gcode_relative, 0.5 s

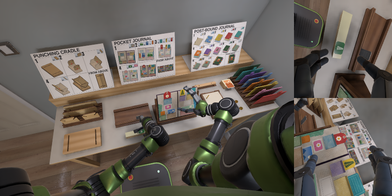R 463 -296 1035, 75 63 -19, 41 -24 88, 126, tips 0 -74 146, 12 73 147, -12 73 147. L 378 -42 905, 23 19 -95, 94 22 27, 71, tips 0 44 144, 12 -44 145, -12 -44 145. Base. Camera 100 -14 1704, 52 -9 -85, -18 -98 0

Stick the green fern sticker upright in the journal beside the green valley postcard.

T1 G91 G1 X0.0 Y0.0 Z0.0 A0.0 B0.0 C0.0 S125.7
T2 G91 G1 X-15.6 Y7.6 Z7.5 A-7.2 B12.9 C-6.3 S81.2
T2 M100 (thumb) 0.0 4.2 0.1
T2 M100 (index) 0.0 -5.0 -0.2
T2 M100 (middle) 0.0 -5.4 -0.2
